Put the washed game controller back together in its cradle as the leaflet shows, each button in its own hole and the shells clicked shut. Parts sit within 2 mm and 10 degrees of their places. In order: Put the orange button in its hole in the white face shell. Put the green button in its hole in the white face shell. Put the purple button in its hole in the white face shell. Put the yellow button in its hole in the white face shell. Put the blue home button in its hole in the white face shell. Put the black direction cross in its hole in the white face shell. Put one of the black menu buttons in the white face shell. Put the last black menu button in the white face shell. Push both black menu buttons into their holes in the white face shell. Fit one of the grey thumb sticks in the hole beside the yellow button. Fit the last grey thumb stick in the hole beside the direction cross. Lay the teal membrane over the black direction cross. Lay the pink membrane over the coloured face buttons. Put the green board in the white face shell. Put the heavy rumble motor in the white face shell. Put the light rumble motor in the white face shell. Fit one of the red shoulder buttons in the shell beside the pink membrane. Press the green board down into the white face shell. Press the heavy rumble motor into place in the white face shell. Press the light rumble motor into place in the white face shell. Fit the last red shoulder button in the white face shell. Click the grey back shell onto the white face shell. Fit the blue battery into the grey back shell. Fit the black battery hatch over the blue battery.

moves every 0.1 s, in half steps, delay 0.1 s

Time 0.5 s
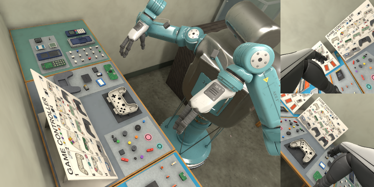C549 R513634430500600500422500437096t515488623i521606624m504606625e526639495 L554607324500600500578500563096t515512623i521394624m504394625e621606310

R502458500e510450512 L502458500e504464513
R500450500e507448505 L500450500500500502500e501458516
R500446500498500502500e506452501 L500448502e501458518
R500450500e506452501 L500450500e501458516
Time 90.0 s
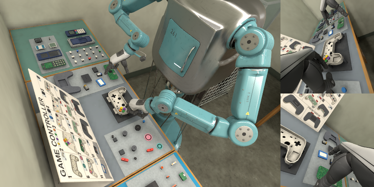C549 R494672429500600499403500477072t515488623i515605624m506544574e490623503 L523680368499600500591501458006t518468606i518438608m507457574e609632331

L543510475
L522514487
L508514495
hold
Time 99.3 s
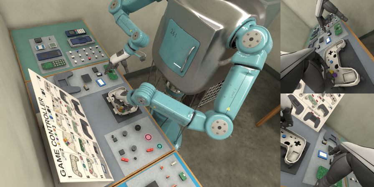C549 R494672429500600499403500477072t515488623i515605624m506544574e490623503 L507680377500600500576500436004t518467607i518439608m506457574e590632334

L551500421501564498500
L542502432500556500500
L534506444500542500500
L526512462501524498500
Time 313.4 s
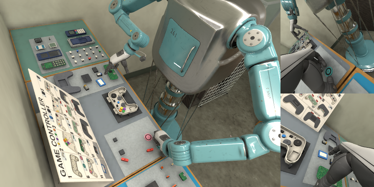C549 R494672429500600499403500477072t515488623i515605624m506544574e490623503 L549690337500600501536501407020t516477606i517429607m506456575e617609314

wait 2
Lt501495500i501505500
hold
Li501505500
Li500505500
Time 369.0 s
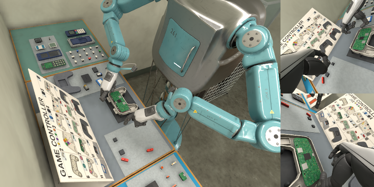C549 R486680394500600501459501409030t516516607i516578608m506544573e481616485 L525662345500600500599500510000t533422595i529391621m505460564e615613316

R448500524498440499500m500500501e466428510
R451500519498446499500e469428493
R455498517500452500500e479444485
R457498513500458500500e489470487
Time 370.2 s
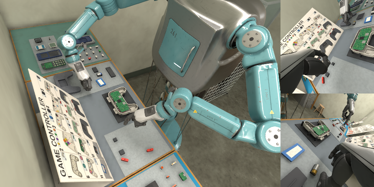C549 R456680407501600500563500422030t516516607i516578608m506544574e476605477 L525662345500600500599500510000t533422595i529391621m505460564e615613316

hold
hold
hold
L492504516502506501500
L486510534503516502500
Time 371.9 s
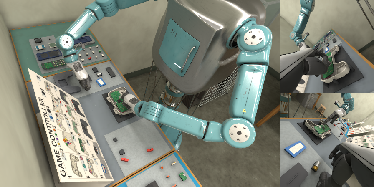C549 R455680408500600500563500422030t516516607i516578608m506544574e476605475 L512680377484597519564525427000t533422595i529391621m505460564e596621322

hold
hold
L501506498
L501512498
L500510500
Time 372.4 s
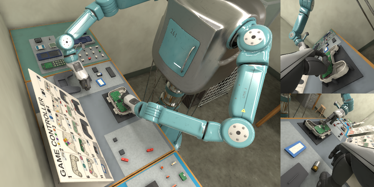C549 R455680408500600500563500422030t516516607i516578608m506544574e476605475 L512681377484597519564525427000t533422595i529391621m505460564e596622322

L500506500
L500506500
hold
L500502500
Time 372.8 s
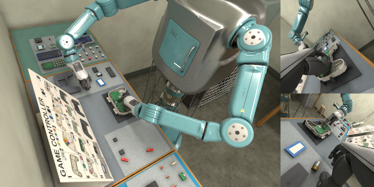C549 R455680408500600500563500422030t516516607i516578608m506544574e476605475 L512683377484597519564525427000t533422595i529391621m505460564e596623323

L500502500
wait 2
L498500499
hold
Li500500501
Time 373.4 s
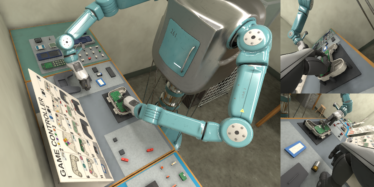C549 R455680408500600500563500422030t516516607i516578608m506544574e476605475 L512683377484597519564525427000t533422595i529390621m505460564e596623323

hold
L498502499
hold
L500502500i500500499
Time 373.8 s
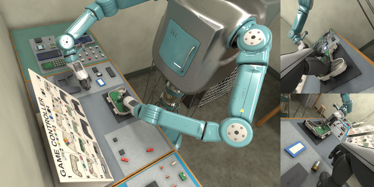C549 R455680408500600500563500422030t516516607i516578608m506544574e476605475 L511684377484597519564525427000t533422595i529390622m505460564e596623323

L502504501
hold
L500500500
L500496500
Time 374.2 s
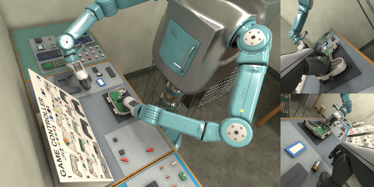C549 R455680408500600500563500422030t516516607i516578608m506544574e476605475 L511684377484597519564525427000t533422595i529390621m505460564e596623323

L500490500i500501501
L502478501i500500501
L503466499
L500454500
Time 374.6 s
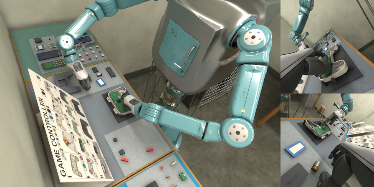C549 R455680408500600500563500422030t516516607i516578608m506544574e476605475 L512681377484597519564525427000t533422595i529390622m505460564e596622323

L499450502
L498460499
L499472497
L500486500
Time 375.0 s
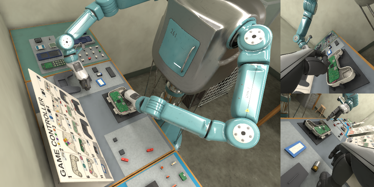C549 R455680408500600500563500422030t516516607i516578608m506544574e476605475 L512671377484597518564525427000t533422595i529390622m505460564e597619320

hold
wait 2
Rt500502500i500497500
Rt500505499i500495499
hold
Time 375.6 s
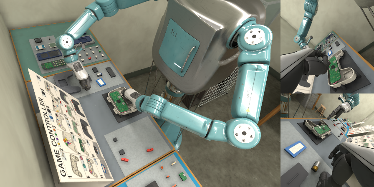C549 R455680408500600500563500422028t516517607i516577608m506544574e476605475 L512670377484597519564525427000t533422595i529390622m505460564e597618319

Rt500501500i500499500
Rt500502500i500498500m500500498
Ri500497500m500500501
Rt500500499i500498500m500500499
Rt501500500i500499500m500500501
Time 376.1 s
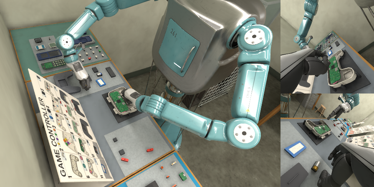C549 R455680408500600500563500422022t516521606i517572607m506544574e476605475 L512670377484597519564525427000t533422595i529390622m505460564e597618319

R502502501i500498500
R509512508500498500500t500502500i500496499m500500498
R516524517t500501500i500500501m500500501
R512528514i500501500m500500501
R507526507m500500501
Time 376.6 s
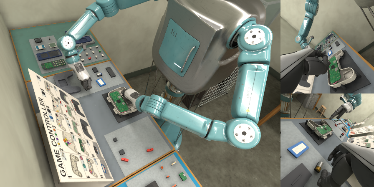C549 R456683410500600500564500423020t517522606i517569607m506544573e476606477 L512670377484597519564525427000t533422595i529390622m505460564e597618319

R503520502i500501500
R500512500
R500506500
hold
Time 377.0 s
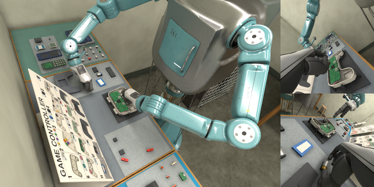C549 R457687411500600500564500423020t517522606i517571608m506544574e477609477 L512670377484597519564525427000t533422595i529390622m505460564e597618319

hold
Rt500503500i500497500
Rt501505500i501495500
hold
Ri500495500
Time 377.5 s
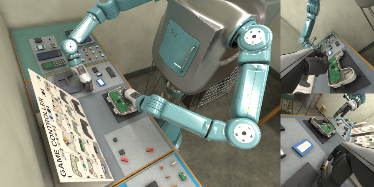C549 R457688411500600500564500423017t517525606i517569608m506544574e478609477 L512670377484597519564525427000t533422595i529390622m505460564e597618319

Rt500502500i500495500
Rt499500500i500499500
Ri500499499
Rt500502499i501497498m500500497
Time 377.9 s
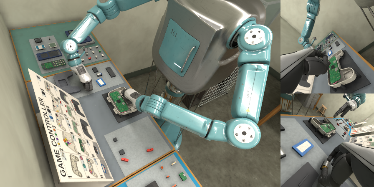C549 R457688411500600500564500423013t517527607i517565608m506543574e478609477 L512670377484597519564525427000t533422595i529390622m505460564e597618319

hold
Rt501504499i501495499m500500497
Rm500500497
R500494500m500500497
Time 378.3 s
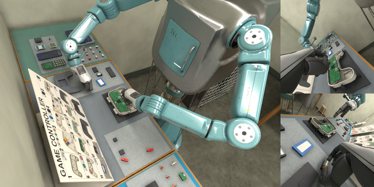C549 R457688411500600500564500423012t517527606i518565608m506544571e477609477 L512670377484597519564525427000t533422595i529390622m505460564e597618319

R500484500m500500497
R500472500m500500497
R500464500
R500468500m500500497
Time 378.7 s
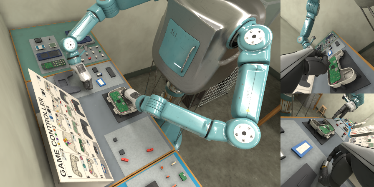C549 R457684411500600500564500423012t518527607i518565608m506544567e477607479 L512670377484597519564525427000t533422595i529390622m505460564e597618319

R502476501
hold
Rm500501498
hold
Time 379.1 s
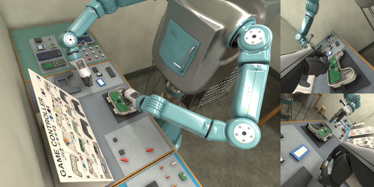C549 R457679411500600500564500423012t518527607i518565608m506544565e475604481 L512670377484597519564525427000t533422595i529390622m505460564e597618319

hold
hold
R510488495500502500500 L506496487499494497500e506488490
R524478487498508499500 L511492474499488495500
R546482479499528497500e494482536 L515490467500478493500
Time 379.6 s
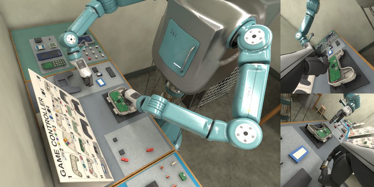C549 R459678410500600500563500422012t518527607i518565608m506545563e475604482 L512670375485597518566523429000t533422595i529390622m505460564e597617319

R564490471499548495500e495480544 L515492467499472490500
R570496470499556495500 L513494471498472492500
R564500471498554492500 L509494473498474492500
R559500473498552492500 L508494475498476492500
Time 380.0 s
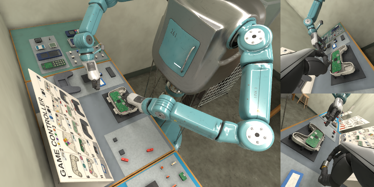C549 R472676404503600499533498406012t518527607i518565608m506545563e474600489 L515668368487598514580518443000t533422595i529390622m505460564e603614316

R555500475500548493500e499494502 L510494476497476493500
R554498477501546491500e510526506 L509494477497478493500
R554500477501548491500e522556511 L509494477499478495500
R559504473501558491500e532576501 L509492473497474493500
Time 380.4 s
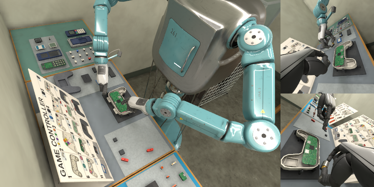C549 R484676399508600498498498400012t518528607i518565608m506545563e474600490 L518667363491599511590513457000t533422595i529390622m505460564e607613316

R569504464503568490500 L513490468495470492500
R575500461503572490500 L514492466496466491500
R578496464505574489500 L514492466495466492500
R576498464507574488500 L513492468495466492500
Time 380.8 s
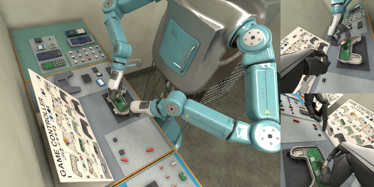C549 R500676391514599494451502413012t518528607i518564608m506545563e482617487 L520665356494600507598507479000t533422595i529390622m505460564e611613316

R575500466507570488500e558560416 L513490468495466492500
R568506469507552493500e553544425 L515492467493468493500
R555514475506532494500e547530442 L515492467494472494500
R533520485504516498500 L512492472496480495500
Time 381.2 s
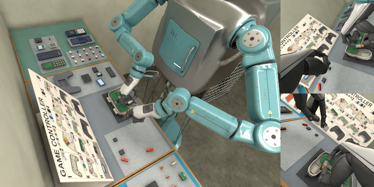C549 R515676384519598491419510442012t518527607i518564608m506545563e494630471 L524663349499600501600501503000t533422595i529390622m505460564e613613316

R513520494 L507494481497490498500
R504514498 L503498490
L502500497
hold
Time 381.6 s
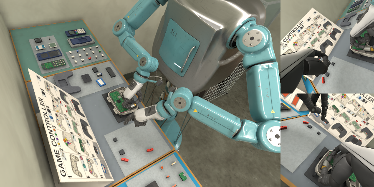C549 R518680382519598491417512446012t518527607i518564608m506545563e499633467 L525662345500600500599500510000t533422595i529390622m505460564e615612315

hold
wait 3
L499502502
hold
hold
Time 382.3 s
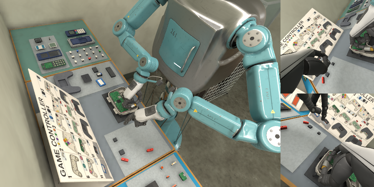C549 R518680382519598491417512446012t518527607i518564608m506545563e499633467 L525662345500600500599500510000t533422595i529390622m505460564e615612315

hold
R503502499503504499500
R504506500504506498500
R504508498
R501506498
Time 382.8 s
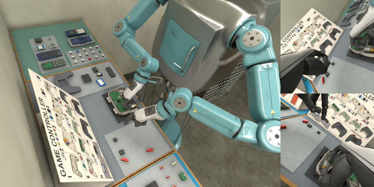C549 R519680382520598492416513448012t518527607i518564608m506545563e499633466 L525662345500600500599500510000t533422595i529390622m505460564e615612315

R497504501
R496504502
R495502501
R495502501501500503500
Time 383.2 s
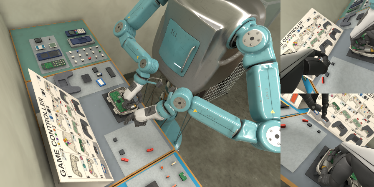C549 R518681382520598492415513448012t518527607i518564608m506545563e500634467 L525662345500600500599500510000t533422595i529390622m505460564e615612315

R498500499504500509500
R504502498509502520500
R507504497512502526500
R507504497512500526500
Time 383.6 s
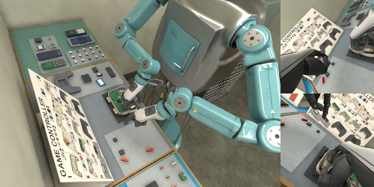C549 R518682382513599496414509449012t518527607i518564608m506545563e501634464 L525662345500600500599500510000t533422595i529390622m505460564e615612315

R504502498507498516500
hold
hold
hold
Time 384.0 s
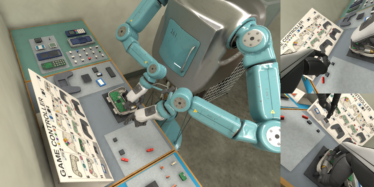C549 R518683382500600501414501449012t518527607i518564608m506545563e503634459 L525662345500600500599500510000t533422595i529390622m505460564e615612315

hold
hold
Rt500502499i500498499
Rt499500500i500499500
Rt500499500i500501500
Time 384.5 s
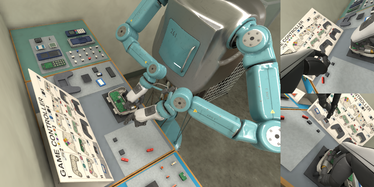C549 R518682382501600501414501449012t518527607i518564608m506545563e503634459 L525662345500600500599500510000t533422595i529390622m505460564e615612315

Rt500498500i500502500
Rt500497500i500503500
hold
Rt500499500i500502500m500499504
